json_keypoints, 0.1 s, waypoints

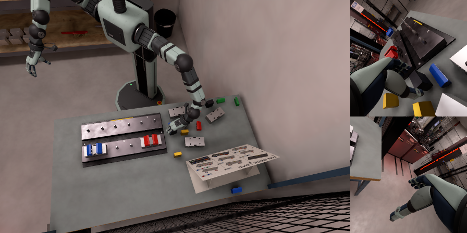R 539 -158 1178, 0 0 -100, 100 0 0, 81, tips 13 -10 103, 18 89 104, 3 90 105, -11 90 102. L 327 575 953, 1 0 -100, -82 57 -1, 59, tips 13 -4 104, 18 -75 106, 3 -75 105, -11 -75 103. Base. Camera 753 757 2129, -38 -17 -91, -55 83 8
{"right": {"points": [539.2, -157.9, 1298.3, 488.6, -158.1, 1178.4, 589.2, -158.1, 1178.1], "thumb": [12.5, -10.3, 103.3], "index": [17.7, 89.0, 104.3], "middle": [3.3, 89.6, 105.3], "ring": [-10.5, 89.9, 102.2]}, "left": {"points": [325.7, 575.6, 1073.5, 294.2, 597.7, 953.2, 359.1, 553.0, 953.8], "thumb": [12.6, -3.7, 104.3], "index": [17.8, -74.9, 105.5], "middle": [2.9, -75.4, 105.5], "ring": [-10.7, -75.2, 102.6]}, "base": [0.0, 0.0, 0.000]}

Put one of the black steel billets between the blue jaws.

{"right": {"points": [538.9, -158.0, 1298.3, 488.5, -158.1, 1178.4, 589.1, -158.1, 1178.2]}, "left": {"points": [327.0, 573.7, 1073.8, 295.4, 595.8, 953.5, 360.4, 551.0, 954.1], "thumb": [12.6, -3.4, 104.3], "index": [17.8, -74.7, 105.5], "middle": [2.9, -75.2, 105.5], "ring": [-10.6, -75.4, 102.6]}, "base": [-0.3, -0.7, 0.000]}
